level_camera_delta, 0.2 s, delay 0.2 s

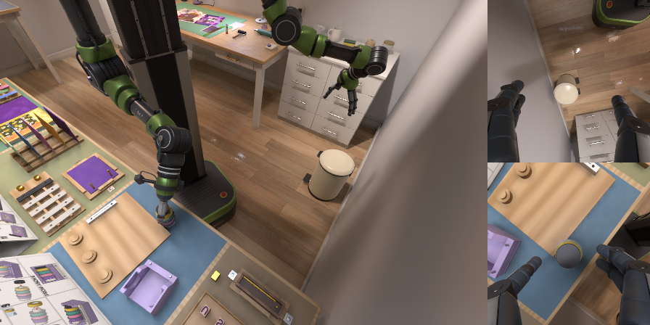R -237 644 363, -31 95 -4, -10 1 100, 82, tips 0 -50 146, 12 49 147, -12 49 146. L 448 593 867, 0 100 0, -59 0 81, 126, tips 0 75 145, 12 -74 147, -12 -74 147. Base. Camera 761, 2 76 65, 100 -3 0

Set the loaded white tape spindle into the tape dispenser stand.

R503513502493479521500t500500499i500500500m500500500 L500500500500500500500 B500500500
